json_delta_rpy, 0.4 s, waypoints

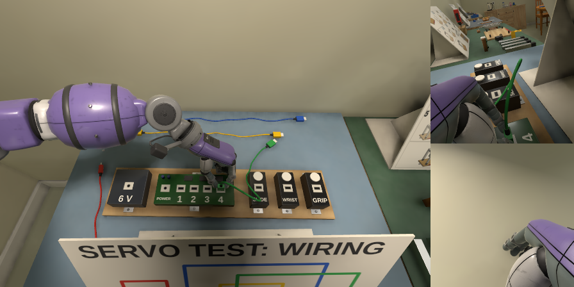R 504 -416 1408, 71 52 -48, 63 -15 76, 96, tips 15 -12 123, 21 106 124, 4 106 125, -13 107 122. L 302 -14 875, -40 -8 -91, -3 100 -7, 4, tips 15 -34 123, 16 -60 125, 6 -46 63, -10 -44 56. Base. Head 0 59. Camera 137 0 1339, 52 0 -86, 0 -100 0

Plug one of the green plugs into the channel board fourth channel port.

{"right": {"position": {"x": 0.6, "y": -0.5, "z": -0.7}, "thumb": {"thumb_x": -0.1, "thumb_y": 0.1, "thumb_z": 0.0}, "index": {"index_x": 0.0, "index_y": -0.1, "index_z": 0.0}, "middle": {"middle_x": 0.0, "middle_y": -0.1, "middle_z": 0.0}, "ring": {"ring_x": 0.0, "ring_y": -0.1, "ring_z": 0.0}}, "left": {"rotation": {"roll": 0.0, "pitch": 0.0, "yaw": 0.1}, "grip": 0.00, "thumb": {"thumb_x": 0.2, "thumb_y": 0.6, "thumb_z": 0.0}, "index": {"index_x": 0.0, "index_y": -0.2, "index_z": 0.1}, "middle": {"middle_x": -0.1, "middle_y": 0.0, "middle_z": -0.1}, "ring": {"ring_x": 0.0, "ring_y": 0.0, "ring_z": -0.1}}, "base": {"forward": -0.4, "left": 0.2, "turn_left": 0.0}, "head": {"pan": 0.1, "tilt": -0.8}}
